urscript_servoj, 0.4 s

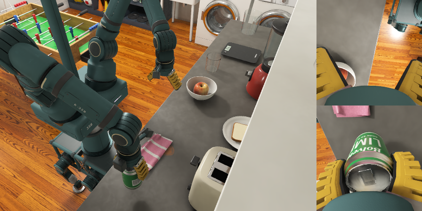R joints 4 23 0 103 -25 56 -79, 532 -265 137, 0 -1 -100, 100 -1 0, 60. L joints -2 16 20 117 -28 59 -52, 444 106 186, 0 0 -100, -100 1 0, 87. Torso joints 105. Camera 794 -549 800, -35 61 -71, 87 50 0
servoj([0.0722, 0.4064, 0.0031, 1.7892, -0.4408, 0.9694, -1.3719]) # right
rq_move(78) # right
servoj([-0.0273, 0.2737, 0.3489, 2.0438, -0.4968, 1.0287, -0.9153]) # left
rq_move(0) # left
set_torso([0.105])

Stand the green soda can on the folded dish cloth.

servoj([-0.0825, 0.4222, 0.0384, 1.8811, -0.4633, 0.9393, -1.1455]) # right
rq_move(104) # right
servoj([-0.0271, 0.2729, 0.3489, 2.0447, -0.4967, 1.0278, -0.9152]) # left
